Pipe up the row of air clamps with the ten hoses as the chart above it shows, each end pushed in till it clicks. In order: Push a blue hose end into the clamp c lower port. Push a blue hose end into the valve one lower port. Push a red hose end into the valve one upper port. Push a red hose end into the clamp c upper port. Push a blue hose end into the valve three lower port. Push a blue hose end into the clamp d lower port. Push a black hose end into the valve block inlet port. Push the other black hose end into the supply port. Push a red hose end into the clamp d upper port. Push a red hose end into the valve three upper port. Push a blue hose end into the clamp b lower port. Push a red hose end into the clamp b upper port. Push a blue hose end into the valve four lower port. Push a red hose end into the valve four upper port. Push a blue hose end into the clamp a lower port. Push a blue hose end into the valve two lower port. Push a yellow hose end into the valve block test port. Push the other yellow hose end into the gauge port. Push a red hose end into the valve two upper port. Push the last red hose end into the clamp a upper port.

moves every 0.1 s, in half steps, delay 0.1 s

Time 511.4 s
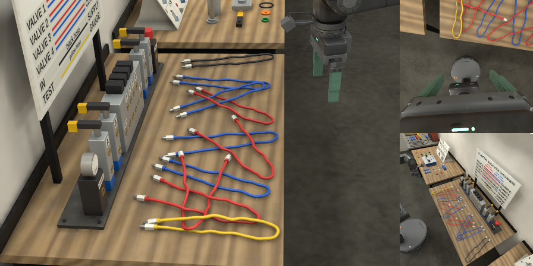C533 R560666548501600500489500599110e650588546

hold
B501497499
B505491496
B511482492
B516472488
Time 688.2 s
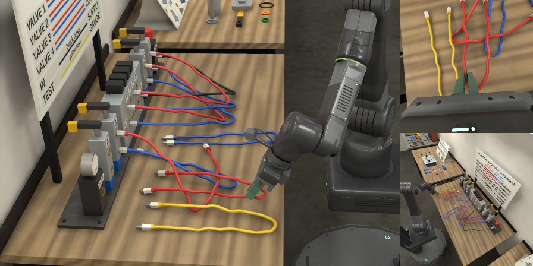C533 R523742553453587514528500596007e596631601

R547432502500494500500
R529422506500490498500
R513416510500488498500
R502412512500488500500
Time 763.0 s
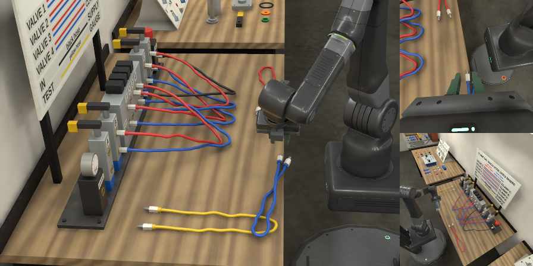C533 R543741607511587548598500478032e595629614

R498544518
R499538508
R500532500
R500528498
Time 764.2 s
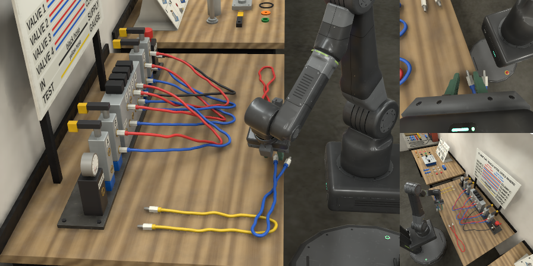C533 R539753607519587546593500462032e582633605

R491500481
hold
R498500500
hold
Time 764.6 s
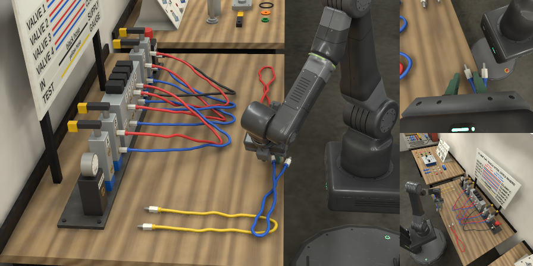C533 R538753604519587546593500462032e581634604

hold
hold
R502500502498496500500
R504500499498492500500
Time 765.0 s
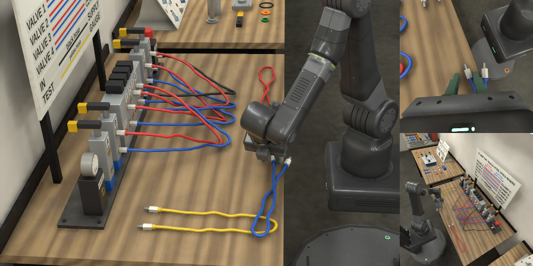C533 R537753604519587546593500463032e581634604

R504500499500492500500
R504500499500490500500
R504500499500490500500
R504500497500490500500
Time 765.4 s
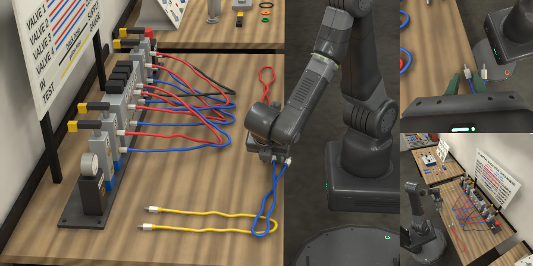C533 R538754604515587547595499470032e582633604

R504500497500492500500
R504500499500494500500
R502500502500496500500
hold
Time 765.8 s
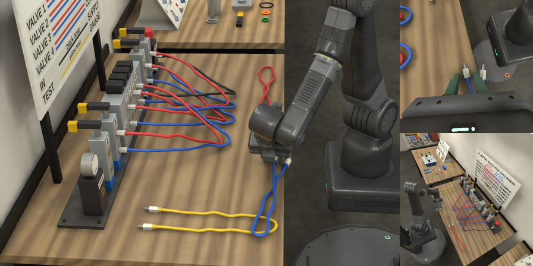C533 R539754603513587548597499474032e583633603

hold
R500498500500500500468
hold
hold
R502500502
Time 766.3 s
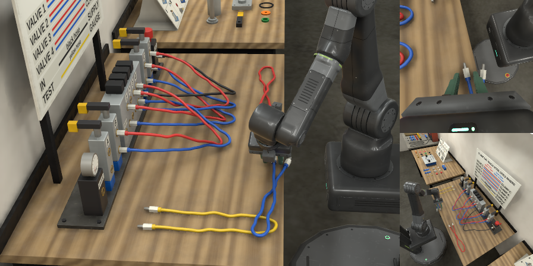C533 R538754603513587548597499475032e583633603

hold
hold
R500498502
R500488502
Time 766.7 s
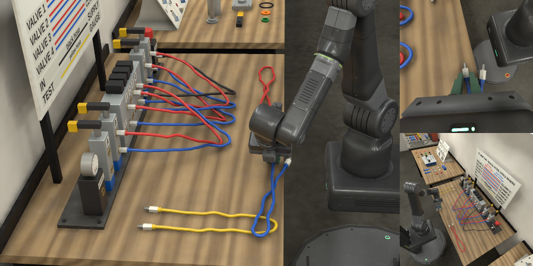C533 R539754603513587548597499475015e583633603

R502476500
R502460500
R502452500
R502458502
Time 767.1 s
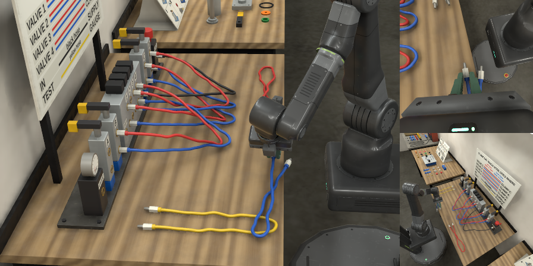C533 R539746603513587548597500475015e588631608

R502474502
R500486502
hold
R498496502
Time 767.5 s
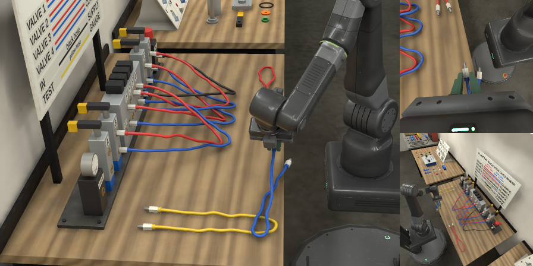C533 R539742603513587548597499475015e590630610

hold
hold
R502500500
hold
hold
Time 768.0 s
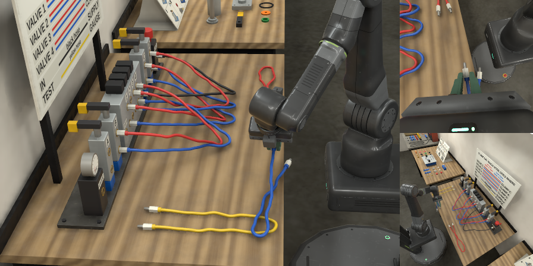C533 R539742603513587548597499475015e590630610

R492496503498494500500
R484492502498486500500
R474486501500476502500
R464482501500468502500
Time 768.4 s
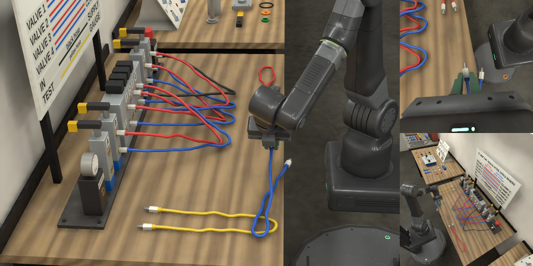C533 R536741603508587549599500485015e590630610

R451476498500460500500
R441474496500452500500
R432472493502448502500
R426470492502446502500
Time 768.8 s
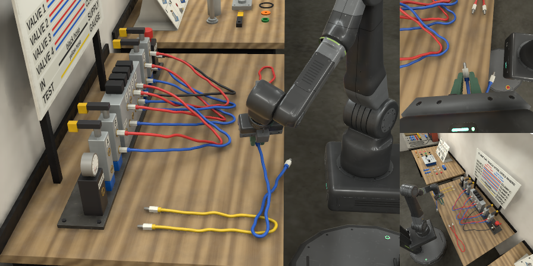C533 R523735602491587549598500518015e591630611

R419468487502446502500
R413466482502446502500
R404466475503448504500
R397466468503450504500
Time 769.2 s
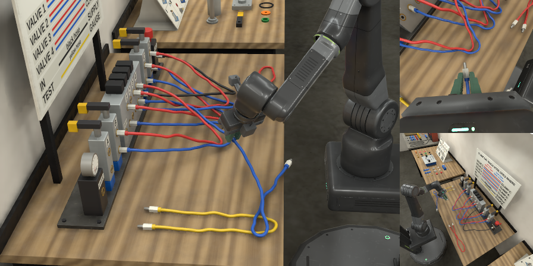C533 R504728597472586543584500555012e588630611

R394468464505450505500
R394468462505452505500
R396468464503454506500
R396468466501454504500
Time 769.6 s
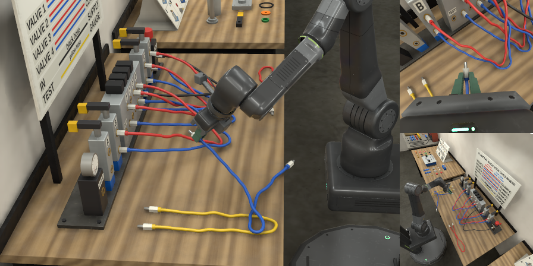C533 R485722590458584535563499578013e583632608

R399468467500454502500
R401472469498456498500
R408504476495460495500
R419542483495464493500
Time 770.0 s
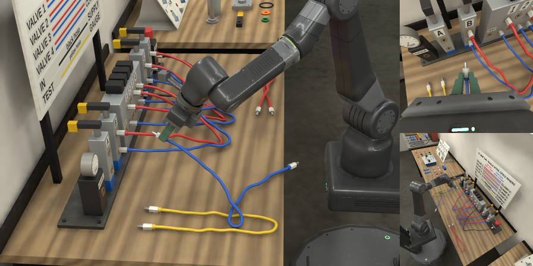C533 R461718582449585517531500595013e570637605

R433572485497472492500
R448582485497480494500
R452570490499486496500
R454548500500490498500
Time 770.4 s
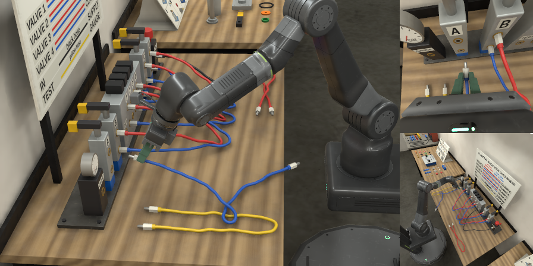C533 R447734579452587507514500599013e556646601

R462528503
R474514503
R488504504
R496500503
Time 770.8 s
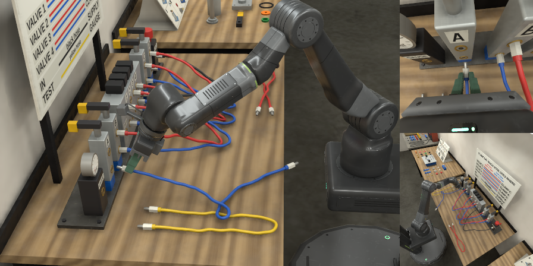C533 R441738579452587506512500599013e551650600

hold
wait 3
R504496501
hold
hold
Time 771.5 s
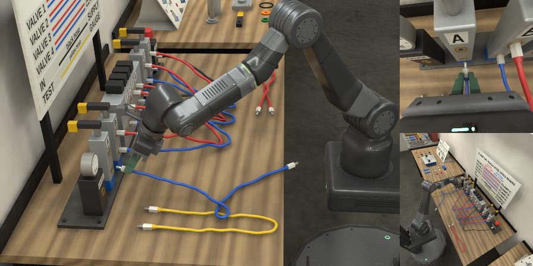C533 R441738579452587506512500599013e550650600

hold
R500498502499500496500
R498498502499500492500
R496500501497500490500
R496500499499500490500
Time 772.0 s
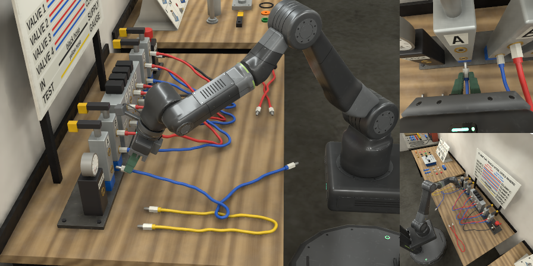C533 R440738579455589506512500599013e549651599

R496500499499500492500
R496498499499500494500
R494498503
R492498503
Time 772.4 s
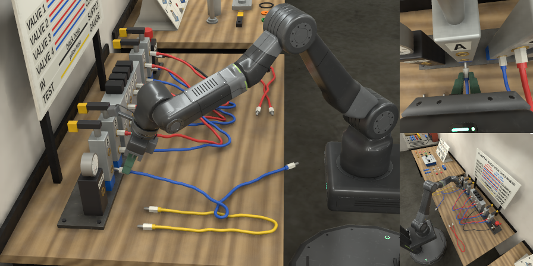C533 R439738579460592505512500599013e546653599

R490500503
R490500503
R494498503
hold
